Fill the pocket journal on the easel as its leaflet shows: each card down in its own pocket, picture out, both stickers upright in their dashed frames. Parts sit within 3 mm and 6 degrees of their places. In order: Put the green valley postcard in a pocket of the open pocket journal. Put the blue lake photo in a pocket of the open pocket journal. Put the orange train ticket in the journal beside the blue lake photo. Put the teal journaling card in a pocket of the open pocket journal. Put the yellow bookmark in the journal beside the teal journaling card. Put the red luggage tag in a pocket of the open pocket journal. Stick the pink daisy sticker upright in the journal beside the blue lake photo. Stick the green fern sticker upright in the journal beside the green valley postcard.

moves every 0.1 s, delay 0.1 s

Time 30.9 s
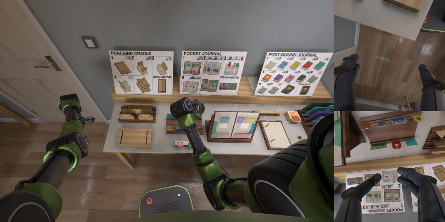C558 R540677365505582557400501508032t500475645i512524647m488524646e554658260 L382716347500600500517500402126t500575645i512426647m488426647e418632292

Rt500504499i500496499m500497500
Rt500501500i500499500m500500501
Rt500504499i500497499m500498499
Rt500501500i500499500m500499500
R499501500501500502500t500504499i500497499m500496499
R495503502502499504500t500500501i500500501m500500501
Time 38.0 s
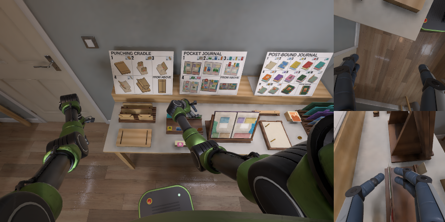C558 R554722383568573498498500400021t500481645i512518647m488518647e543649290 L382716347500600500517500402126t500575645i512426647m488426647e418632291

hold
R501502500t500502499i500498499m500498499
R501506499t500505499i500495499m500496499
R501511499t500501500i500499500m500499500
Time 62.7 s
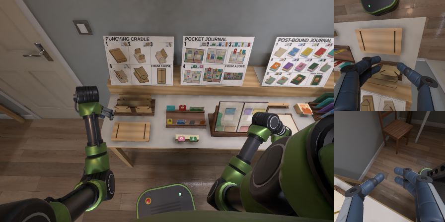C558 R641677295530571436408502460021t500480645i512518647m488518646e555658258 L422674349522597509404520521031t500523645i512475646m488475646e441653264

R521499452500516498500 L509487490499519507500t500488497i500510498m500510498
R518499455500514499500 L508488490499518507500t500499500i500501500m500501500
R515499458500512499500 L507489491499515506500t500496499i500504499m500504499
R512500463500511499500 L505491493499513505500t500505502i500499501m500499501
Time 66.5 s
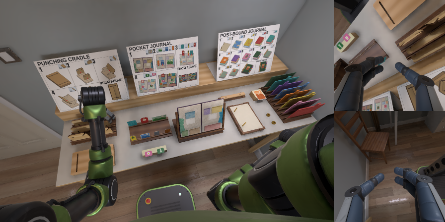C558 R646675265513571431401504485021t500480645i512518647m488518646e551655253 L423666342512599501414510551024t500521646i512480647m488480647e439652258

hold
hold
hold
L506501501500501500500
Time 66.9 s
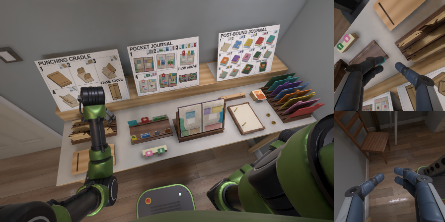C558 R646675266513571431401504485021t500480645i512518647m488518646e552655254 L424666343512599501414510551024t500521646i512480647m488480647e440652259

L512502504500503500500
L519504507500506500500
L525505509500509500500
L531506511500513500500
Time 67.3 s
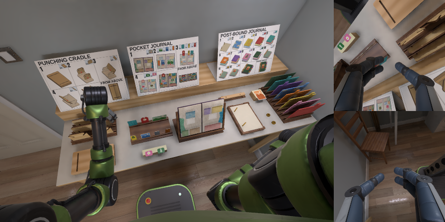C558 R646675265513571431401504485021t500480645i512518647m488518646e552655254 L428667345512599501416510554024t500521646i512480647m488480647e441652260

L536506513500516500500t500499500
L540507514500518501500
L543507514500519501500
L546508515501519500500
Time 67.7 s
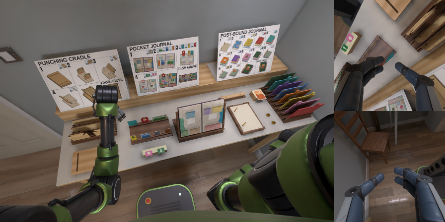C558 R646675265513571431401504485021t500480645i512518647m488518646e552655254 L439669349511599498427509568024t500521646i512480647m488480647e444651262

L547508515501519500500
L547508516501519500500
L547508516500520500500i500501500m500501500
L547509516500520500500
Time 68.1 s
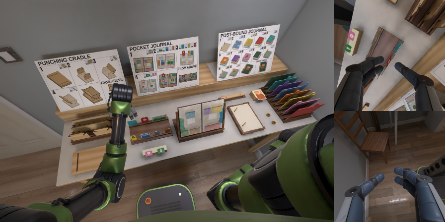C558 R646675265513571431401504485021t500480645i512518647m488518646e552655254 L457672355510599496446509584023t500520646i512480647m488480647e448650265

L547510517500519500500
L545512515500519500500
L543514514500518500500
L538518512501516500500
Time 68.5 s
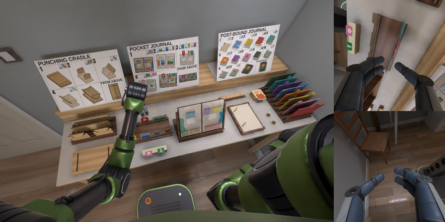C558 R646675265513571431401504485021t500480645i512518647m488518646e552655254 L470675360508599493463509592023t500520646i512481647m488481647e452648269

L534522511501513499500t500499500i500501500m500501500
L529527509
L524530508
L519530506
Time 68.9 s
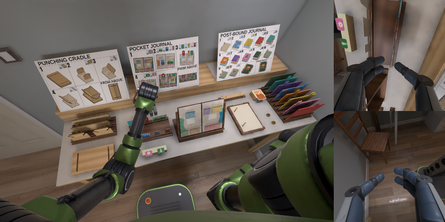C558 R646675265513571431401504485021t500480645i512518647m488518646e551655254 L482685364507599492476509597021t500520646i512482647m488482647e455646272

L515528505
L511525504
L508521503
L505514502
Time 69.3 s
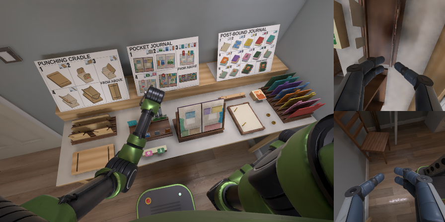C558 R646675265513571431401504485021t500480645i512518647m488518646e551655254 L487693366507599492476509597021t500519646i512482647m488482647e457646273

hold
hold
hold
hold
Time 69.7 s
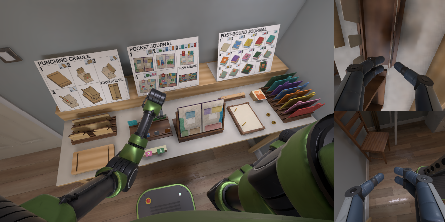C558 R646675265513571431401504485021t500480645i512518647m488518646e551655254 L487695367507599493476509597021t500519646i512482647m488482647e457646273

L499503498t500497499i500502499m500502499
L500508498t500495499i500504499m500504499
L500513498t500499500i500501500m500501500
L500516498t500497499i500503499m500503499
L500516499t500501500i500499500m500499500
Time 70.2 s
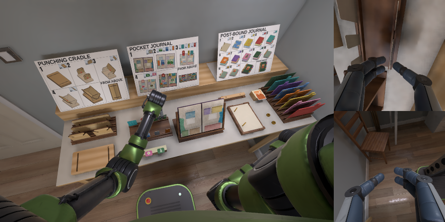C558 R646675265513571431401504485021t500480645i512518647m488518646e552655254 L488699366507599493476509597015t500516645i512484646m488484646e457646273

L499514499t500497499i500502499m500502499
L499509499t500496499i500502500m500502500
hold
Lt500501501i500501501m500501501
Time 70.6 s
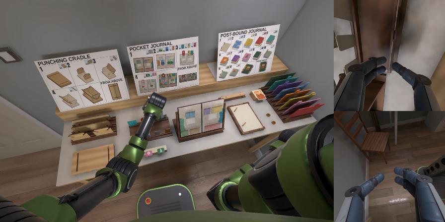C558 R646675265513571431401504485021t500480645i512518647m488518646e552655254 L488703366507599493476509597010t500513644i512486646m488486646e457646272

Lt500501500
Lt500500502i500502501m500502501
Lt500498501i500504500m500504500
Lt500497501i500505500m500505500
Lt500495500i500505500m500505500
